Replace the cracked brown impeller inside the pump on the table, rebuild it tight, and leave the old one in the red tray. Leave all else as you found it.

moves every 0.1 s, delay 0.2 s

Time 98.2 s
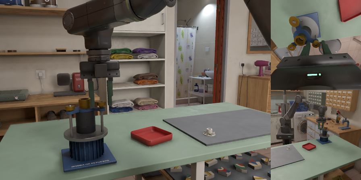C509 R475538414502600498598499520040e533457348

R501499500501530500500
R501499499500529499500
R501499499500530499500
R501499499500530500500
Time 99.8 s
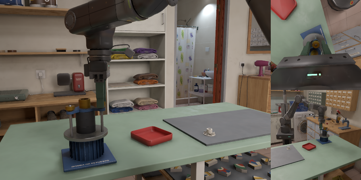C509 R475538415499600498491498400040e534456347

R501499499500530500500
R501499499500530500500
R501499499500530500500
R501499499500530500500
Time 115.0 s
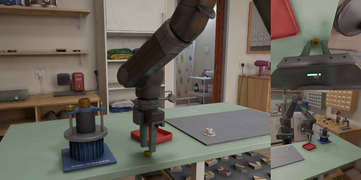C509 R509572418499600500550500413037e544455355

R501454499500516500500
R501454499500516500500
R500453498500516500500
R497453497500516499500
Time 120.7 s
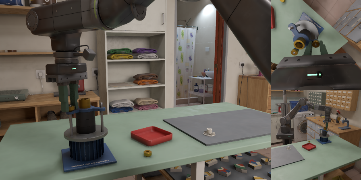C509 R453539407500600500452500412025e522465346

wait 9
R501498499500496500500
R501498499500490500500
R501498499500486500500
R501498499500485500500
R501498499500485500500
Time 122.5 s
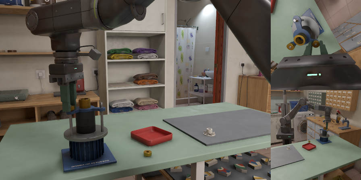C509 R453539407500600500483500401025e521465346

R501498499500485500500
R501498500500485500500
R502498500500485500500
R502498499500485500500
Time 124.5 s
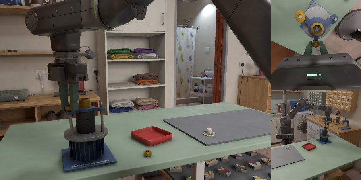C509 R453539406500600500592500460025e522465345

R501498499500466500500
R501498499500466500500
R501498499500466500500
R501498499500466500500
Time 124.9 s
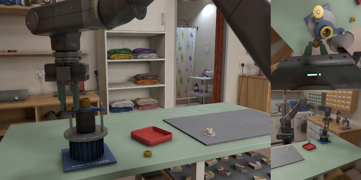C509 R454539406501600500599499511025e522465345

R501498499500469500500
R501498499500481500500
hold
hold
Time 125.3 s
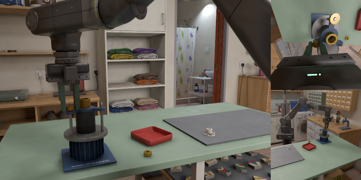C509 R454539406501600500586499551025e522465345

R501499499
hold
R501498499
R501497499
hold
R501499499
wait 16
R501499499500500500514
hold
hold
hold
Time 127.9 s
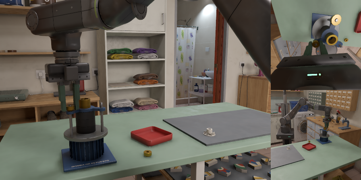C509 R454539406501600500586499552025e522465345

hold
hold
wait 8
R501499499500503500500
R501499499500514500500
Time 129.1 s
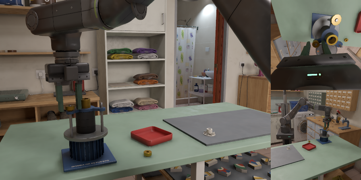C509 R454539406501600500586499552039e522465345

R501499500500525500500
R501499500500529500500
R501499499500530500500
R501499499501530500500
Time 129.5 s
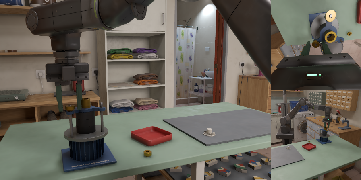C509 R454539407501600500598499522039e522465346

R501499499501530500500
R501499499500530500500
R501499499500530500500
R501499500500530501500
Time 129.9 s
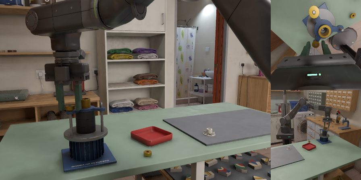C509 R454539407501600500597499476039e522465345

R501499499500530501500
R501499499500530500500
R501499499500529500500
R501499500500529500500
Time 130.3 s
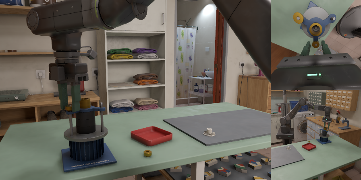C509 R454539407500600500579500439039e522465345

R501499500500530500500
R501499499500530500500
R501499499500530500500
R501499499500530500500
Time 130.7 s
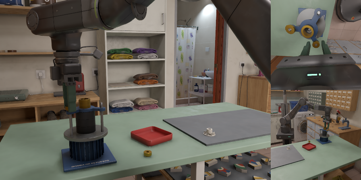C509 R453539407500600500538500408039e522465346

R501499499500530500500
R501499499500530500500
R501499499500529500500
R501499499500529500500
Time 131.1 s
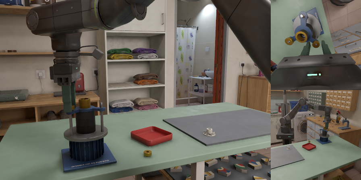C509 R453539407500600500498500400039e522465346

R501499499500530500500
R501499499500530500500
R501499499500530500500
R501499499500530500500
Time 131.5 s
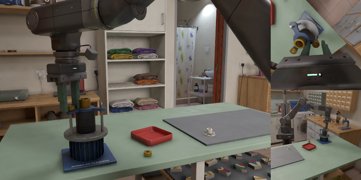C509 R453539407500600500454500411039e522465346

R501499499500530500500
R501499499500527500500
R501499499501515500500
hold
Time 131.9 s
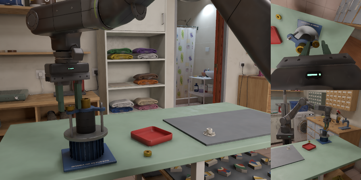C509 R453539407500600499419500441039e522465346

R501499499500500501500
hold
R502499499500500500500
hold
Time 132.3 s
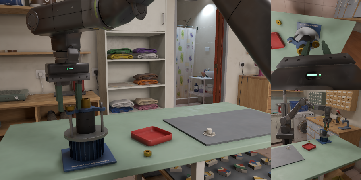C509 R453539407499600500415499448039e522465345

hold
R501499499500500500496
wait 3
R501499499500500500496
hold
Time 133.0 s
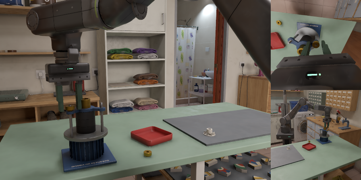C509 R454539407500600500414500448035e522465345

R501499499500500500496
hold
R501499499500500500496
hold
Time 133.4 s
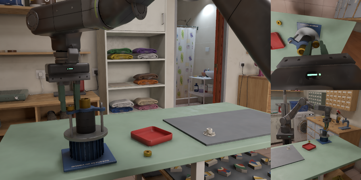C509 R454539407500600500414500448027e522465345

hold
hold
R501499500500500500496
hold
hold
hold
R501499499
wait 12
R501499499500496501500
R501499499500482501500
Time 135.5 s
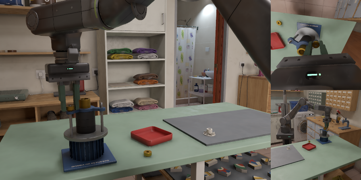C509 R454539407500600500414500448025e522465345

R501499499500468500500
R501499500500462500500
R501499500500461500500
R501499500500462500500
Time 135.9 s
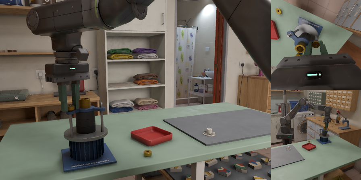C509 R454539407500600500443500418025e522465345

R501499499500462500500
R501499499500461500500
R501499499500461500500
R501499499500461500500
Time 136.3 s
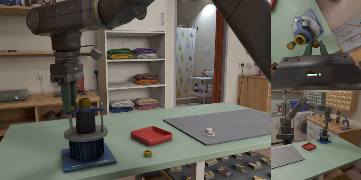C509 R454539407500600500499500400025e522465346

R501499499500462500500
R501499499500462500500
R501499499500461500500
R501499499500461500500
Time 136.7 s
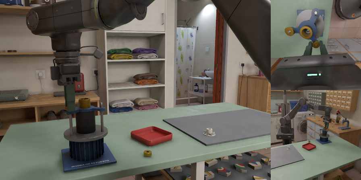C509 R454539407500600500555500417025e522465346

R501499499500462500500
R501499499500462500500
R501499499500461500500
R501499499500461500500
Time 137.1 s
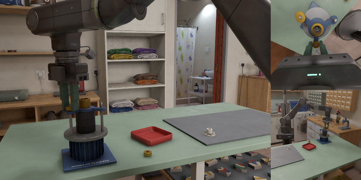C509 R454539407501600500593500462025e522465346

R501499499500462500500
R501499499500462500500
R501499499500461500500
R501499499500465500500
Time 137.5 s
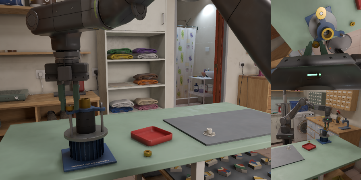C509 R454539407500600500598500521025e522465345

R501499499500480500500
R501499499500494500500
hold
hold
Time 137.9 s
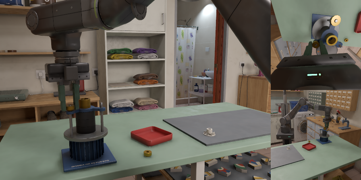C509 R454539407500600500586500552025e522465345

hold
hold
R501498499
hold
hold
R501497500
hold
R501499499
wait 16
R501499499500500500514
hold
hold
hold
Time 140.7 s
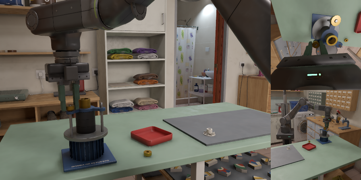C509 R454539407500600500586499551025e522465346

hold
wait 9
R501499499500506500500
R501499499500518500500
R501499499500527500500
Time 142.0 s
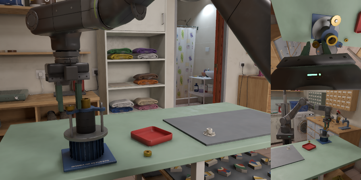C509 R453539407500600500586499551039e522465346

R501499499500530500500
R502499499500530500500
R502499499501530500500
R501499499501530500500
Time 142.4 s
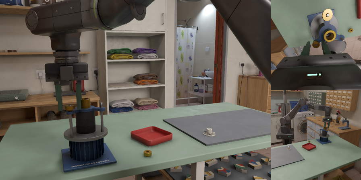C509 R453539407501600500599499512039e522465346

R500499499500529500500
R501499499500529500500
R501499499500530500500
R501499499500530501500
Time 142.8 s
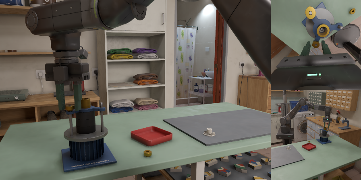C509 R453539407501600500594499467039e521465345

R501499499500530501500
R501499499500530500500
R501499499500530500500
R501499499500530500500
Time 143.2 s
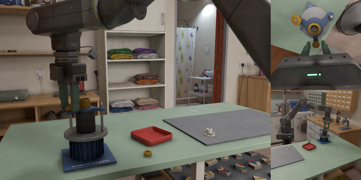C509 R453538407500600500569500427039e522465345

R501499499500529500500
R501499499500529500500
R501499499500530500500
R501499499500530500500
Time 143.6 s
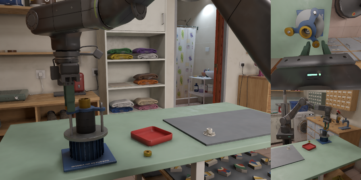C509 R453539407500600500535500406039e522465345

R501499499500530500500
R501499499500530500500
R501499499500530500500
R501499499500530500500
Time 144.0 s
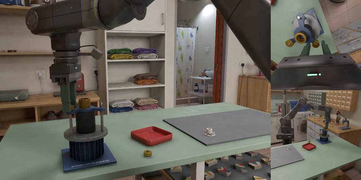C509 R453539407500600500489500401039e522465346

R502499499500529500500
R502499499500529500500
R501499499500530500500
R500499500500530500500
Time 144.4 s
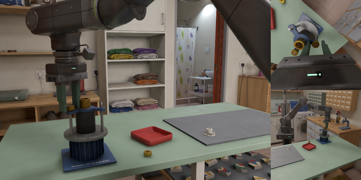C509 R453539407500600499441500419039e522465346

R501499500500524500500
R502499499500512500500
hold
hold
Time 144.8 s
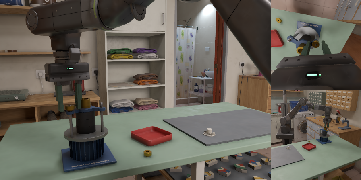C509 R453539407500600499415500448039e522465346

hold
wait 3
R501499499501500500496
hold
hold
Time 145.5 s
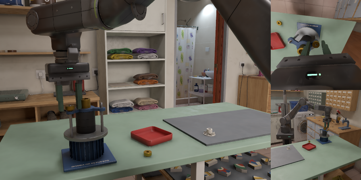C509 R454539407500600500414500449039e522465345

R501499499500500501496
hold
R501499499500500500496
hold
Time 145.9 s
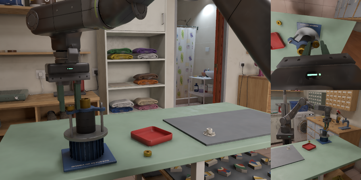C509 R454539407500600500414500449032e522465345

R501499499500500500496
hold
R501499499500500500496
hold
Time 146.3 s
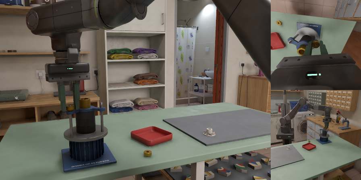C509 R454539407500600500414500449025e522465345

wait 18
R501499499500492500500
R501499500500477500500
R501499500500466500500
R501499500500462500500
R501499499500461500500
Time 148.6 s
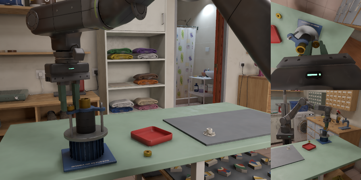C509 R454539407500600500429500430025e522465345

R501499499500461500500
R501499499500461500500
R501499499500462500500
R501499499500462500500
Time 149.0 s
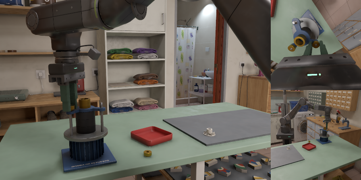C509 R454539407500600500488500401025e522465345

R501499499500461500500
R501499499500461500500
R501499499500462500500
R501499499500462500500
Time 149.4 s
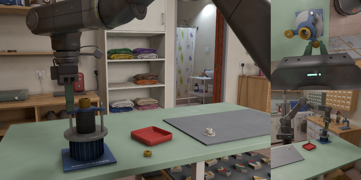C509 R454538407500600500546500411025e522465345

R501499499500461500500
R501499499500461500500
R501499499500462500500
R501499499500462500500
